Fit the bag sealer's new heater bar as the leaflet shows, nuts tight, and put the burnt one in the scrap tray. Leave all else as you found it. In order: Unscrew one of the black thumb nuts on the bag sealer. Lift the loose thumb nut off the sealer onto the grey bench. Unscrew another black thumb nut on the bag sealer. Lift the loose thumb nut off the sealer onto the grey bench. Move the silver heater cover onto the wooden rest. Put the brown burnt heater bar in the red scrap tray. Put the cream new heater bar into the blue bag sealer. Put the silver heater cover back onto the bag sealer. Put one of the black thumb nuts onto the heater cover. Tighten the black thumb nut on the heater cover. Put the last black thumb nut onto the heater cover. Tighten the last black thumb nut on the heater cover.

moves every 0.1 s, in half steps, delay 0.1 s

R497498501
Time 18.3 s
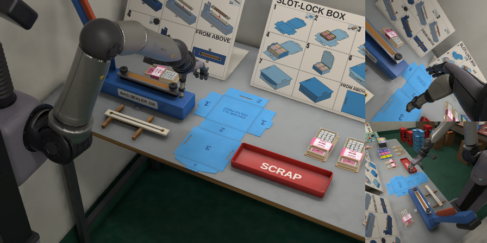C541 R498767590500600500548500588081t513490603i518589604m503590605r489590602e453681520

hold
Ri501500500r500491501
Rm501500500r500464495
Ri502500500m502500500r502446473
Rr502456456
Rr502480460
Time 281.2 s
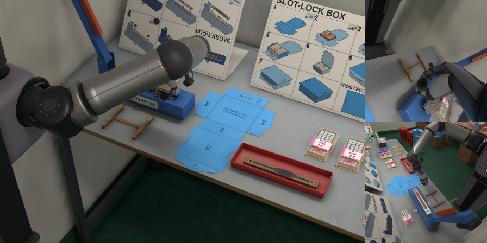C541 R479782598500600501402500521018t513524604i520555605m505555605r491536547e489703532

R508472530498452499500
R510484538498454499500
R511490541500454500500
R510494543500456500500
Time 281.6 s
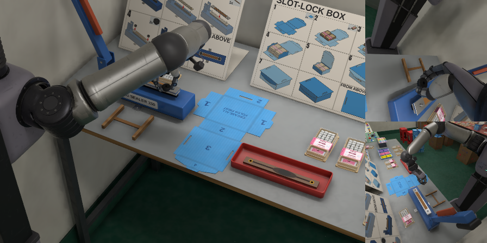C541 R480777602500600500400500494018t513524604i520555605m505555605r491536547e486704541

R510496540500456500500
R509496537500460500500
R509498537500460500500
R508500535500464500500
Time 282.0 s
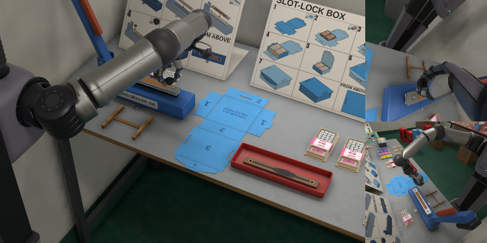C541 R482777609500600500405500470018t513524604i520555605m505555605r491536547e481709553

R507504532501466498500
R504510524501470498500t501515496i499492498
R501514516501476498500t501514496
R498518508500484500500
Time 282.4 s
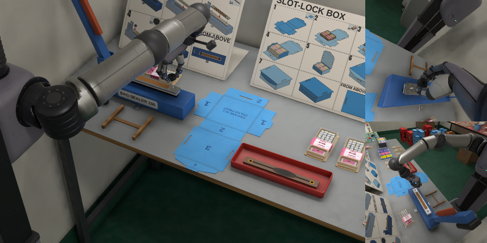C541 R484778614500600500412500452018t513524604i520555605m505555605r491536547e474717563

R498518504i499493498
R497514501
hold
hold
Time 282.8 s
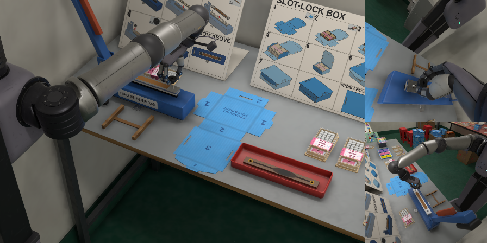C541 R484781615499600500415499448018t513524604i520555605m505555605r491536547e470722566

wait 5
R496496498
hold
hold
hold
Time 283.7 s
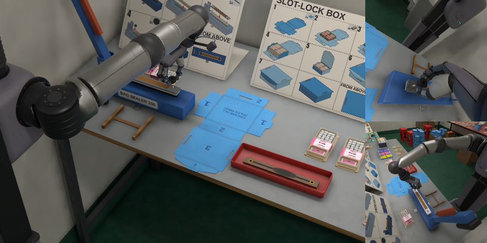C541 R484781615500600500415500448018t513524604i520555605m505555605r491536547e471722566

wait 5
R498502499
R498506499
R501510498
R500510500
